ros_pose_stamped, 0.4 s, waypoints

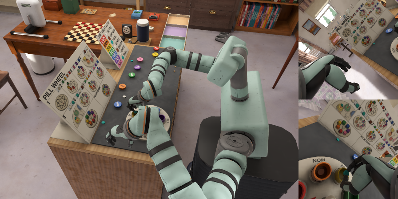R 540 18 50, -9 1 -100, 96 -28 -9, 5, tips 15 26 90, 16 51 92, 5 36 59. L 510 300 209, 0 0 -100, -100 7 0, 45, tips 13 -11 105, 18 -69 106, 3 -68 105. Camera 325 713 881, 15 -68 -72, -98 -22 1
right_pose: {position: {x: 0.5403, y: 0.0182, z: 0.0498}, orientation: {x: -0.798, y: -0.601, z: 0.035, w: 0.030}}
right_gripper: {position: 0.0053}
right_thumb: {thumb_x: 0.0146, thumb_y: 0.0258, thumb_z: 0.0903}
right_index: {index_x: 0.0156, index_y: 0.0509, index_z: 0.0917}
right_middle: {middle_x: 0.0054, middle_y: 0.0365, middle_z: 0.0590}
left_pose: {position: {x: 0.5100, y: 0.3002, z: 0.2091}, orientation: {x: 0.682, y: -0.732, z: 0.000, w: 0.003}}
left_gripper: {position: 0.0453}
left_thumb: {thumb_x: 0.0126, thumb_y: -0.0106, thumb_z: 0.1047}
left_index: {index_x: 0.0182, index_y: -0.0685, index_z: 0.1056}
left_middle: {middle_x: 0.0032, middle_y: -0.0683, middle_z: 0.1052}

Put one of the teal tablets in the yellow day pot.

right_pose: {position: {x: 0.5403, y: 0.0187, z: 0.0454}, orientation: {x: -0.798, y: -0.601, z: 0.035, w: 0.030}}
right_gripper: {position: 0.0067}
right_thumb: {thumb_x: 0.0146, thumb_y: 0.0243, thumb_z: 0.0903}
right_index: {index_x: 0.0156, index_y: 0.0524, index_z: 0.0917}
right_middle: {middle_x: 0.0053, middle_y: 0.0365, middle_z: 0.0593}
left_pose: {position: {x: 0.5099, y: 0.3000, z: 0.2092}, orientation: {x: 0.682, y: -0.732, z: 0.000, w: 0.003}}
left_gripper: {position: 0.0456}
left_thumb: {thumb_x: 0.0127, thumb_y: -0.0099, thumb_z: 0.1047}
left_index: {index_x: 0.0182, index_y: -0.0687, index_z: 0.1056}
left_middle: {middle_x: 0.0032, middle_y: -0.0687, middle_z: 0.1060}
